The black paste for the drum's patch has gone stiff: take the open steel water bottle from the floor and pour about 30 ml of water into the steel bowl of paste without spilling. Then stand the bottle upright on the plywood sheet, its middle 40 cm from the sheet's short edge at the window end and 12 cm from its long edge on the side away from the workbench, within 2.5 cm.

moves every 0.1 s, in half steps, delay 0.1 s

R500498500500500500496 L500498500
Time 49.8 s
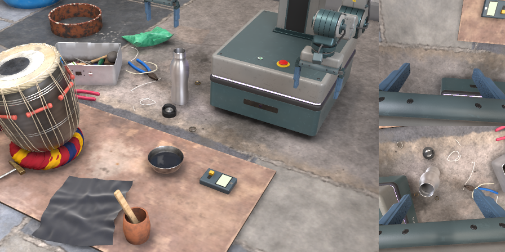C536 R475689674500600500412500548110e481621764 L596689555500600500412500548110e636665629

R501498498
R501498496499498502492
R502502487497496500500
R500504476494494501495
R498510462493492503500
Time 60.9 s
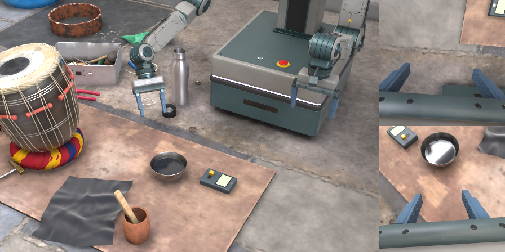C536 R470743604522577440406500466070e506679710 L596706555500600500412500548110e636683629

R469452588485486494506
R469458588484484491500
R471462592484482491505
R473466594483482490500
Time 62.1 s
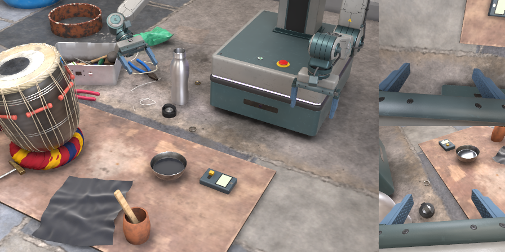C536 R458726656554550433422500438103e483653749 L596706555500600500412500548110e636683629

R528500596486484488500
R537504590488486489500
R541508581490488490500
R545510571491490491500
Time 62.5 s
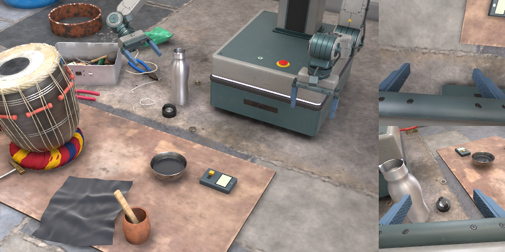C536 R462727674564540435429500430109e484650754 L596706555500600500412500548110e636683629

R546512562493490493500
R544510551495492494500
R539510542496494495500
R531508532496494495500
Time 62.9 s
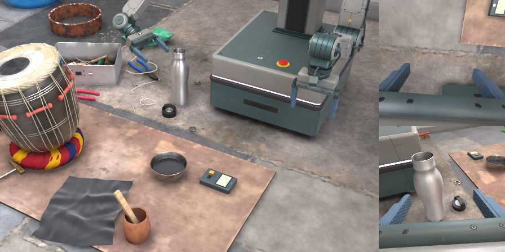C536 R470729685570534437433500426109e487650758 L596706555500600500412500548110e636683629

R523506523
R514502515
hold
R503498502
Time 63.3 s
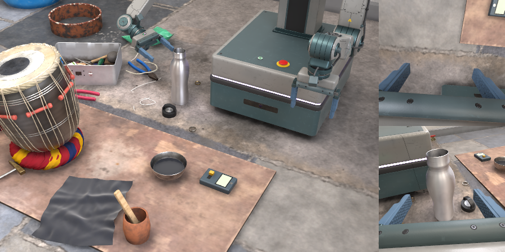C536 R475731690572531438435500424109e489650759 L596706555500600500412500548110e636683629

hold
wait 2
R501500498
R502502497
R506508495498500499500
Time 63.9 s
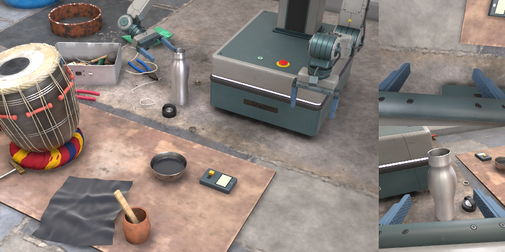C536 R475731690572531438435500424109e489650760 L596706555500600500412500548110e636683629

R510514493
R515524489
R518532488
R522536486
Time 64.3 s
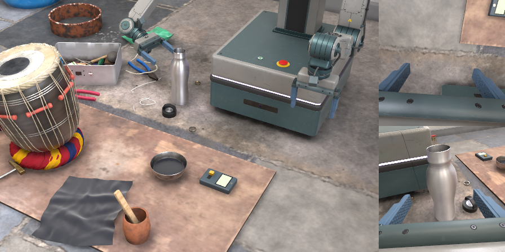C536 R477734689572530438435500424109e491653757 L596706555500600500412500548110e636683629

R524538483
R526538481
R527538480
R527536480
